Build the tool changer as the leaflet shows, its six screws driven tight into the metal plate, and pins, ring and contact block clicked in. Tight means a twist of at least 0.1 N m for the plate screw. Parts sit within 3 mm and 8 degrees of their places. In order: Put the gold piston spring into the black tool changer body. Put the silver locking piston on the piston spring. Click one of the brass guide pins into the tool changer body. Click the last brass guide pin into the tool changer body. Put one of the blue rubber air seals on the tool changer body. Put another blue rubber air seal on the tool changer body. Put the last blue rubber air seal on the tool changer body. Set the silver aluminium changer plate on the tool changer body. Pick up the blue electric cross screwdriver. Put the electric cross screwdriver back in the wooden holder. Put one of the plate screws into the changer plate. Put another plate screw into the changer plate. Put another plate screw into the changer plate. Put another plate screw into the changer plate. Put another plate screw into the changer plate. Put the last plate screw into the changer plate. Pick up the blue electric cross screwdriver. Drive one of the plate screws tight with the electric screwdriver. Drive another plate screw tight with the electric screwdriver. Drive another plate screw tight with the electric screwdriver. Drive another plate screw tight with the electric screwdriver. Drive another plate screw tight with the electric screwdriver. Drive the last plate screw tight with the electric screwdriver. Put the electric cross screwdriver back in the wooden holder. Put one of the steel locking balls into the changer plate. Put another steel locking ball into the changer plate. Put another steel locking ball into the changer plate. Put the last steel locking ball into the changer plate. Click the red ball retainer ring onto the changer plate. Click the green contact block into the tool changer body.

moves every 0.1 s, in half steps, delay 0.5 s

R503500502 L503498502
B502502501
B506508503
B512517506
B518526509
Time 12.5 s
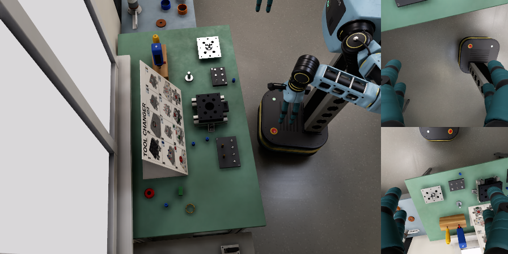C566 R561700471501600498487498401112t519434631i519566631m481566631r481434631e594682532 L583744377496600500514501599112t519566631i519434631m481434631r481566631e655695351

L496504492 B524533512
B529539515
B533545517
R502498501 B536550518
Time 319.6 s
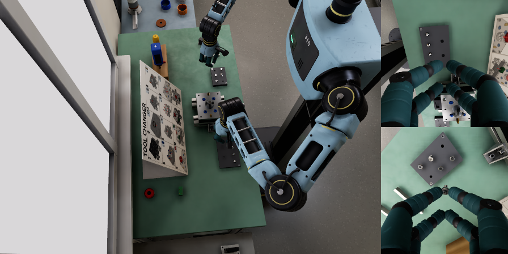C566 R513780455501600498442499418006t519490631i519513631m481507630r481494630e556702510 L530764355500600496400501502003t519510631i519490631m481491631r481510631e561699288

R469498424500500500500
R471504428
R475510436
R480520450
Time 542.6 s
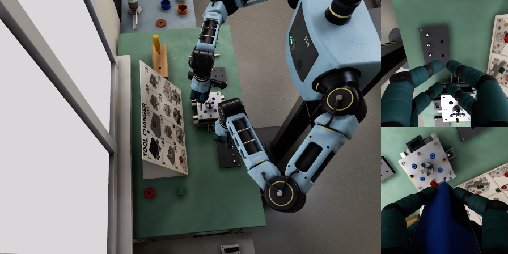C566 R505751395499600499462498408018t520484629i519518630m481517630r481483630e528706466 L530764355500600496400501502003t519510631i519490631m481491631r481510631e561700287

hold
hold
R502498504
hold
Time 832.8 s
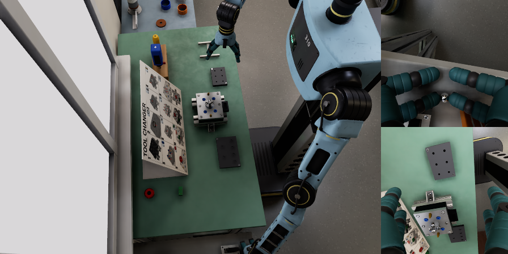C566 R530763450501599487599497486112t519434631i519566631m481566631r481434631e573694520 L555834254504600502523501403006t519511609i519489609m481488609r481513609e579723297

hold
Lt500498498i500503497m500506497r500494497
Lt500498499
Lr500495498
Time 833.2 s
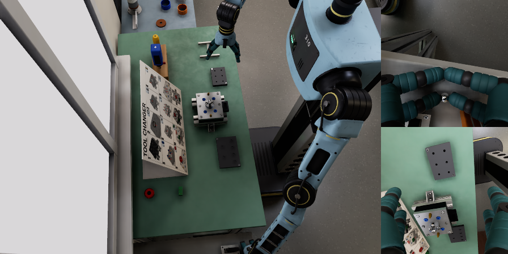C566 R530763450501599487599497486112t519434631i519566631m481566631r481434631e573694520 L555834254504600502523501403000t519506610i519493610m481488609r481514609e579723297

Li500503499
hold
hold
hold
L502498501
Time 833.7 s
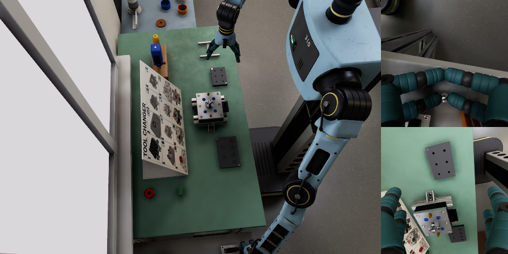C566 R530763450501599487599497486112t519434631i519566631m481566631r481434631e573694520 L556834254504600502523501403000t519506608i519493608m481489609r481512609e579724297

L502496501
L502494501r500495497
L502492501
L502492501m500505497
L502492501
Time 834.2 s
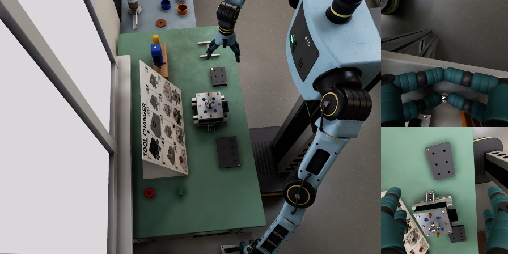C566 R530763450501599487599497486112t519434631i519566631m481566631r481434631e573694520 L555834254504600502523501403000t519506608i519494608m481489609r481512609e579723297

L500492503
L502492501
L503494502
hold
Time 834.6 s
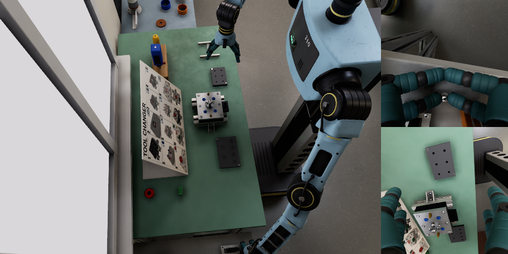C566 R530763450501599487599497486112t519434631i519566631m481566631r481434631e573694520 L555833254504600502523501403000t519506608i519494608m481489609r481512609e584722294

hold
hold
L502494501
L503490500
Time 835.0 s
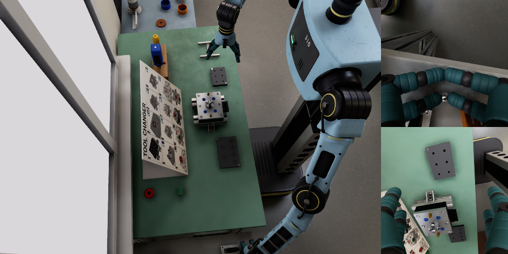C566 R529763450501599487599497486112t519434631i519566631m481566631r481434631e573694520 L555832254504600502523501403000t519506608i519494608m481489609r481512609e586721292

L504484501e518478476
L504478501
L506472502
L506468502
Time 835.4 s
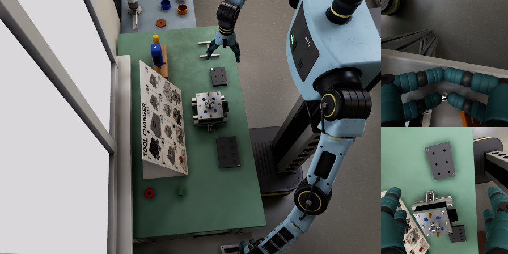C566 R530763450501599487599497486112t519434631i519566631m481566631r481434631e573694520 L556832254504600502523501403000t519506608i519494608m481489609r481512609e587721291

L507466500
L506464502
L506464502
L506464502
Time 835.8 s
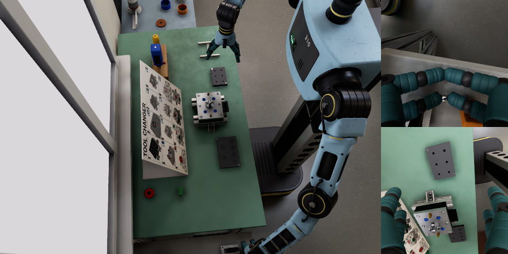C566 R530763450501599487599497486112t519434631i519566631m481566631r481434631e573694520 L556829254504600501523500403000t519506608i519494608m481489609r481512609e590716287

L505464504
L506464505
L505464506
L505466506500500500500
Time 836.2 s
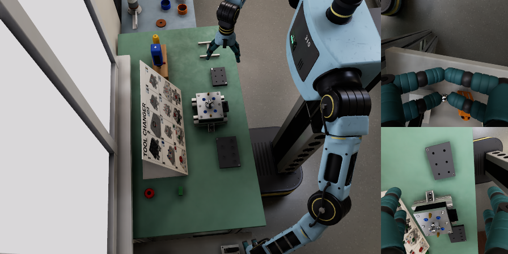C566 R530763450501599487599497486112t519434631i519566631m481566631r481434631e573694520 L557824254504600501523500403000t519506608i519494608m481489609r481512609e595710281

L504466505
L502468504
L501468506
L500468510
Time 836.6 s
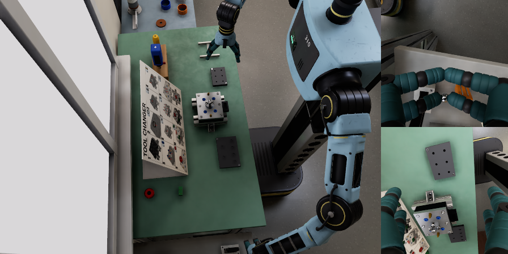C566 R530763450501599487599497486112t519434631i519566631m481566631r481434631e573694520 L557818255504600501523500403000t519506608i519494608m481489609r481512609e597703277

L500468513
L501470518
L502474524
L501478528
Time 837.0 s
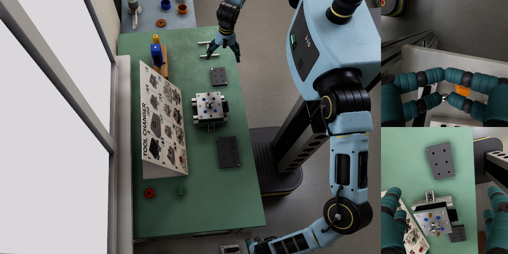C566 R530763450501599487599497486112t519434631i519566631m481566631r481434631e573694520 L558812255504600501523500403000t519506608i519494608m481489609r481512609e599697275

L499480532
L496480532
L495484534
L495486534
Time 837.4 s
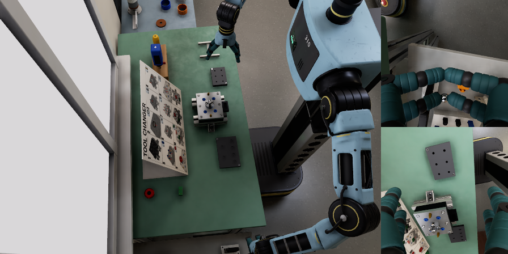C566 R530763450501599487599497486112t519434631i519566631m481566631r481434631e573694520 L558807258504600501523500403000t519506608i519494608m481489609r481512609e599691273

L495490534
L495492534
L495494534
L495496534
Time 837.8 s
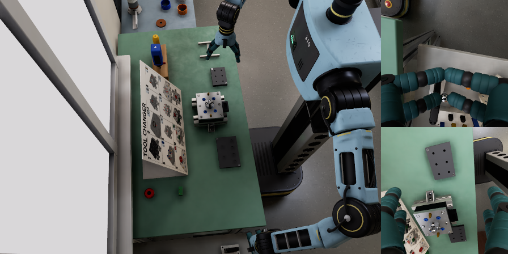C566 R530763450501599487599497486112t519434631i519566631m481566631r481434631e573694520 L557803263504600501523500403000t519506608i519494608m481489609r481512609e599687272

L493496532500502500500
L492496534500504500500
L492494534502508501500
L494494535502512501500
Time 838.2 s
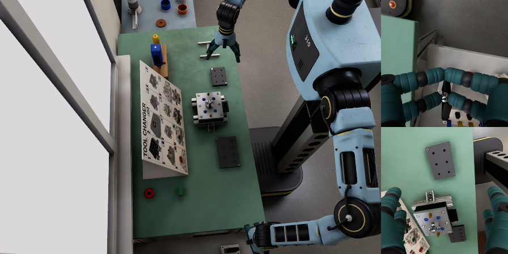C566 R530763450501599487599497486112t519434631i519566631m481566631r481434631e573694520 L556802268504600501523500403000t519506608i519494608m481489609r481512609e599686272

L496496535500514500500
L498498533500514500500
L498498533500514500500
L498496533500514500500
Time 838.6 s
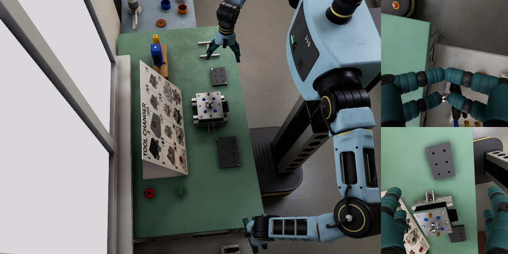C566 R530763450501599487599497486112t519434631i519566631m481566631r481434631e573694520 L554801274504600501522500402000t519506608i519494608m481489609r481512609e599686272

L496494535500514500500
L496494532500514500500
L495494534502514501500
L493496532500514500500
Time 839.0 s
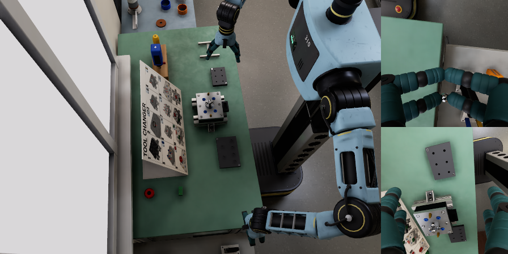C566 R530763450501599487599497486112t519434631i519566631m481566631r481434631e573694520 L553801280504600501514500401000t519506608i519494608m481489609r481512609e599687272

L493498532500514500500
L493498532499514502500
L495498534502516501500
L495498534502516501500
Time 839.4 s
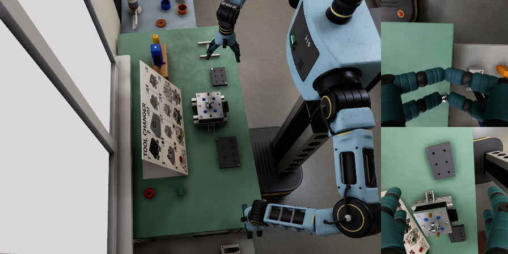C566 R530763450501599487599497486112t519434631i519566631m481566631r481434631e573694520 L553800285504600500506500400000t519506608i519494608m481489609r481512609e599687272

L495498534500514500500
L496496535500514500500
L495496536500514500500
L495496536500514500500
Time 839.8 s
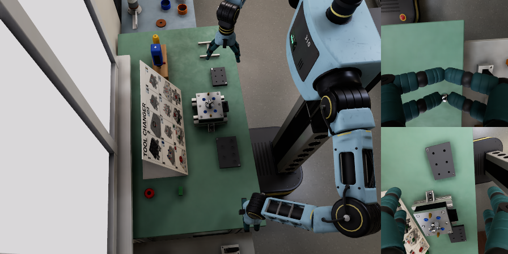C566 R530763450501599487599497486112t519434631i519566631m481566631r481434631e573694520 L552800291504600500497500400000t519506608i519494608m481489609r481512609e599689272

L495496536500514500500
L496496535499514502500
L496496535500514500500
L497496530500512500500
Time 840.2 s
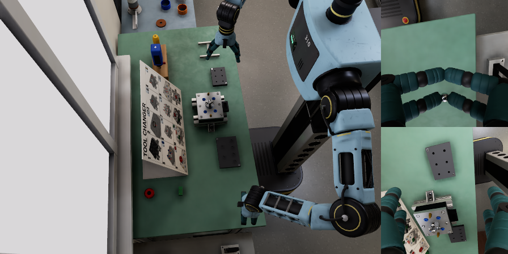C566 R530763450501599487599497486112t519434631i519566631m481566631r481434631e573694520 L551799297504600500488500401000t519506608i519494608m481489609r481512609e599692273

L498498523500510500500
L498498519500508500500
L499498512502506501500
L498498509
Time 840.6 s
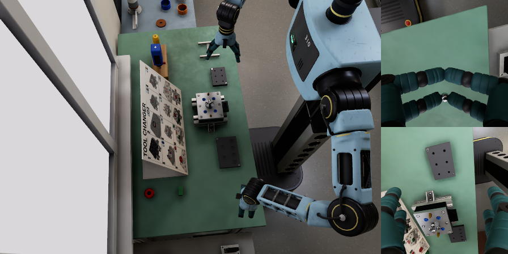C566 R530763450501599487599497486112t519434631i519566631m481566631r481434631e573694520 L550799303504600499479500402000t519506608i519494608m481489609r481512609e598694274

L499498504500502500500
hold
hold
hold
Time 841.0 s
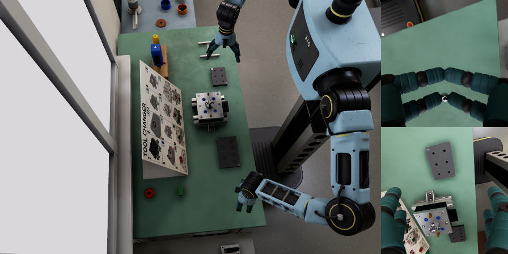C566 R530763450501599487599497486112t519434631i519566631m481566631r481434631e573694520 L549798307504600499474500404000t519506608i519494608m481489609r481512609e598696274

L503502502500502500500
L502504504500504500500
L501508508500506500500
L499510514500510500500
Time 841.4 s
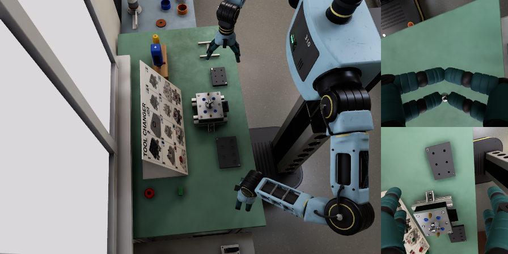C566 R530763450501599487599497486112t519434631i519566631m481566631r481434631e573694520 L549798307504600499472500404000t519506608i519494608m481489609r481512609e598696274

L497514518499512502500
L496514519499514502500
L496516522502514501500
L496518522500514500500
L498520523500514500500
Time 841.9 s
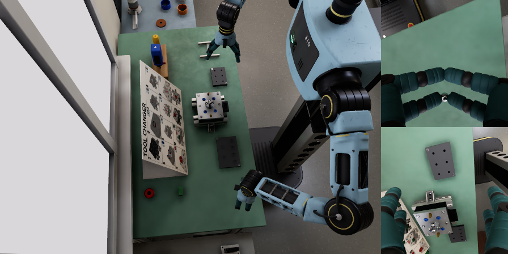C566 R530763450501599487599497486112t519434631i519566631m481566631r481434631e573694520 L549799308504600499470501405000t519506608i519494608m481489609r481512609e597698275

L498520523500514500500
L499520522500514500500
L499520522500514500500
L498518519499514502500
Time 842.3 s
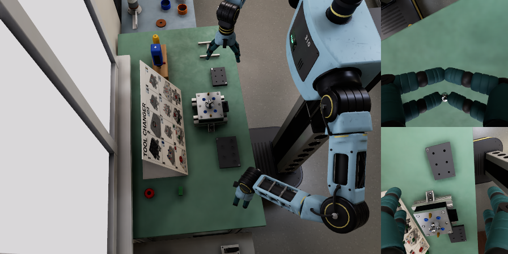C566 R530763450501599487599497486112t519434631i519566631m481566631r481434631e573694520 L548802311504600499462500407000t519506608i519494608m481489609r481512609e597702277

L498518516500514500500
L499520512
L498520509
L500518503
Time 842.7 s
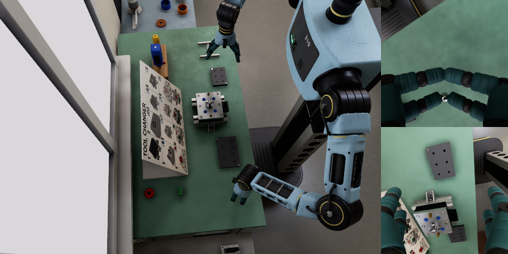C566 R530763450501599487599497486112t519434631i519566631m481566631r481434631e573694520 L548806315504600499454501411000t519506608i519494608m481489609r481512609e596706279

L502516501
L503512500
L503508500
L503504500
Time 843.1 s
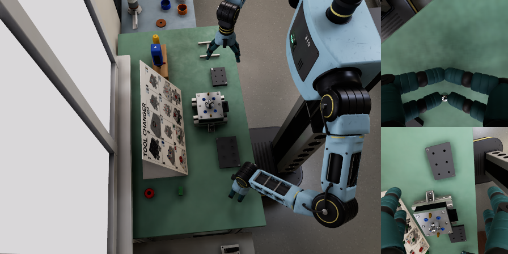C566 R530763450501599487599497486112t519434631i519566631m481566631r481434631e573694520 L547809318504600498448501415000t519506608i519494608m481489609r481512609e595710281

hold
hold
hold
hold
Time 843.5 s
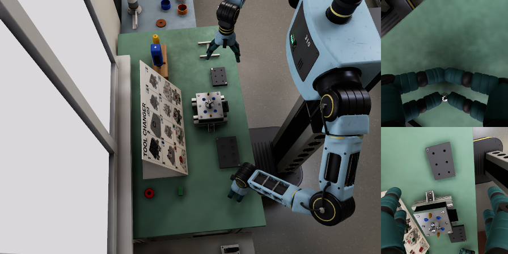C566 R530763450501599487599497486112t519434631i519566631m481566631r481434631e573694520 L547812318504600498448501415000t519506608i519494608m481489609r481512609e594711282

hold
L502500501
hold
L503502502
L502502501
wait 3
L501502498
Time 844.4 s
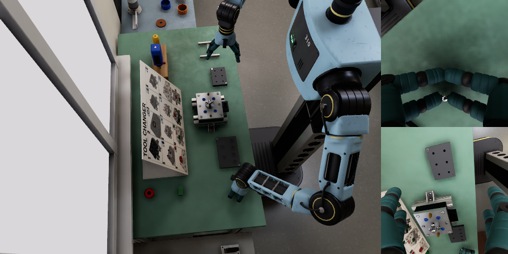C566 R530763450501599487599497486112t519434631i519566631m481566631r481434631e573694520 L547813318504600498448501415000t519506608i519494608m481489609r481512609e594712283

L501504498
hold
L502502501
L502502501
L503504500
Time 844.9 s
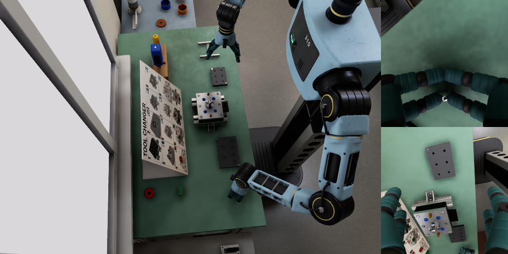C566 R530763450501599487599497486112t519434631i519566631m481566631r481434631e573694520 L547813318504600498448501415000t519506608i519494608m481489609r481512609e594712283

hold
L503504500
L503506500
hold
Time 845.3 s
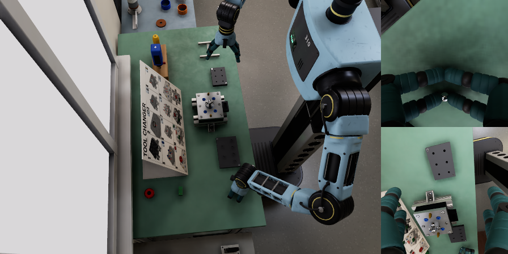C566 R530763450501599487599497486112t519434631i519566631m481566631r481434631e573694520 L547814318504600498448501415000t519506608i519494608m481489609r481512609e594712283

L503506500
L503506500500500500500
L501500498
hold
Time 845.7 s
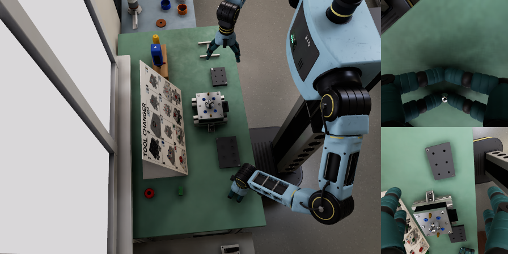C566 R530763450501599487599497486112t519434631i519566631m481566631r481434631e573694520 L547814318504600499448501415000t519506608i519494608m481490608r481512609e594712283

hold
L503500500
hold
hold
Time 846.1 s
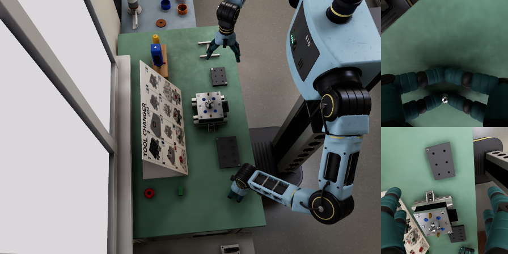C566 R530763450501599487599497486112t519434631i519566631m481566631r481434631e573694520 L547814318503600499448501415000t519506608i519494608m481490608r481512608e594712283

hold
hold
hold
hold
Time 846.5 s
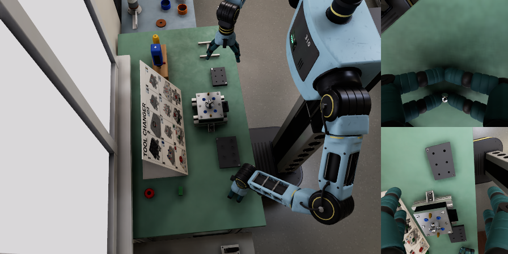C566 R530763450501599487599497486112t519434631i519566631m481566631r481434631e573694520 L547814318503600499448501415000t519506608i519494608m481490608r481512609e594712283

hold
hold
Lt500499499i500501498m500504498r500496498
L502502501t500503500i500497499m500500499r500499499
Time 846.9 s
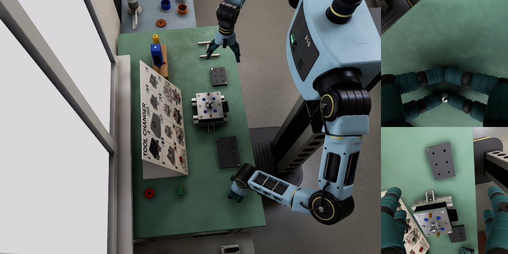C566 R530763450501599487599497486112t519434631i519566631m481566631r481434631e573694520 L547814318504600499448501415000t519506608i519494608m481490608r481512609e594712283

Lt500507501i500493501m500497500r500502500
Lt500508501i500492501m500496500r500503500
Lm500496501r500503501
Lm500497501
Lt500502501r500502501
L500500500
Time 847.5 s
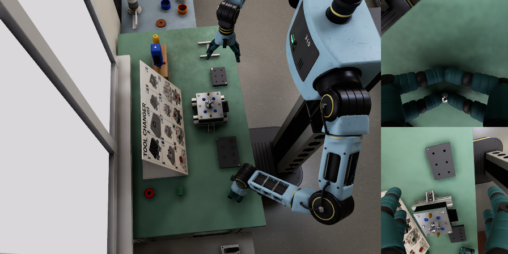C566 R530763450501599487599497486112t519434631i519566631m481566631r481434631e573694520 L547814318504600499448501415000t519508608i519492608m481489608r481512609e594712283

hold
hold
hold
hold
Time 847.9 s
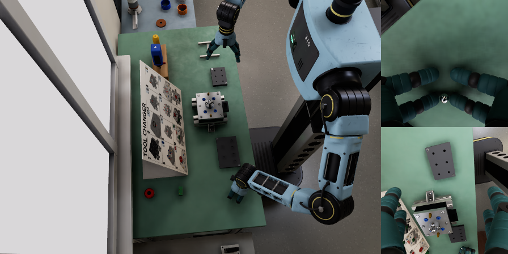C566 R530763450501599487599497486112t519434631i519566631m481566631r481434631e573694520 L547814318504600499448501415013t519515609i519485609m481485609r481515609e594712283

L502500501m500500501r500501501
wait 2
Lt500495500i500505500m500505500r500495500
hold
Lt500495500m500505500r500495500
Lt500495500i500505500m500500499r500500499
Lt500495500i500505500m500499500r500501500
Lt500495500
Lt500500499i500500499m500501500r500499500
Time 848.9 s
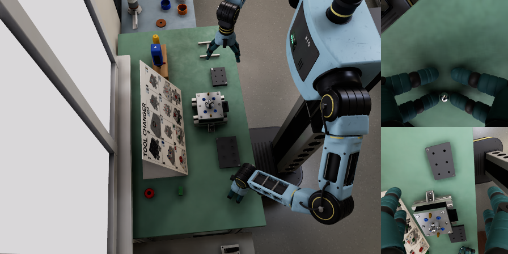C566 R529763450501599487599497486112t519434631i519566631m481566631r481434631e573694520 L547814318504600499448501415007t519512609i519488609m481488609r481513609e594713283

Lt500499498i500502498m500504498r500496498
Li500503497m500505497r500495497
hold
L500498500t500498499
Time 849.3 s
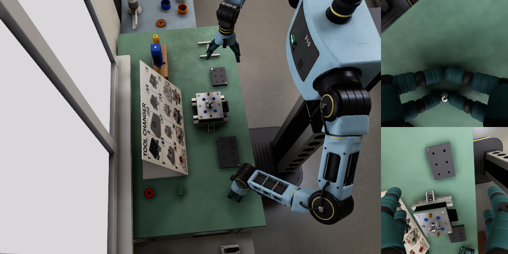C566 R530763450501599487599497486112t519434631i519566631m481566631r481434631e573694520 L547814318504600499448501415000t519506609i519493609m481487609r481513609e594713283

Lm500504498r500496498
hold
L503496500
L503494500
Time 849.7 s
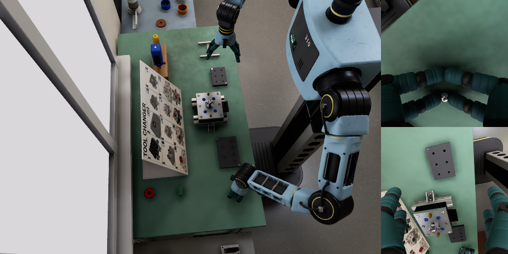C566 R530763450501599487599497486112t519434631i519566631m481566631r481434631e573694520 L547814318504600499448501415000t519506608i519493608m481488609r481512609e594713283

L503492500
L503492500
L502492501
L502494501
hold
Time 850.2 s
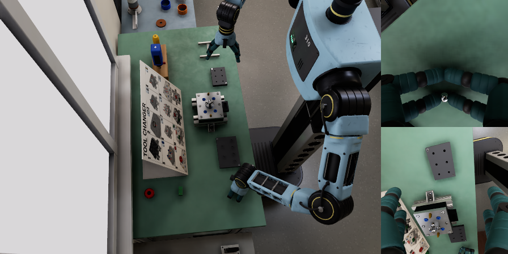C566 R530763450501599487599497486112t519434631i519566631m481566631r481434631e573694520 L547814318504600499448501415000t519506608i519493608m481489609r481512609e594712283

L503498500
L503498500
hold
hold
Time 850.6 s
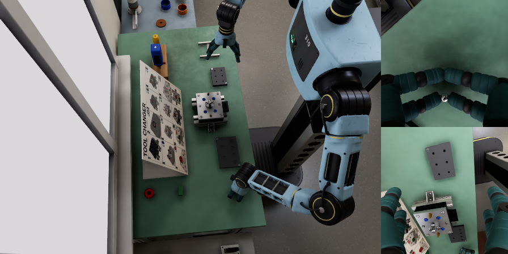C566 R530763450501599487599497486112t519434631i519566631m481566631r481434631e573694520 L547812318504600499448501415000t519506608i519493608m481489609r481512609e594712282

L502496501
L500490503
L501484506
L501476508
L500472513
L498468516
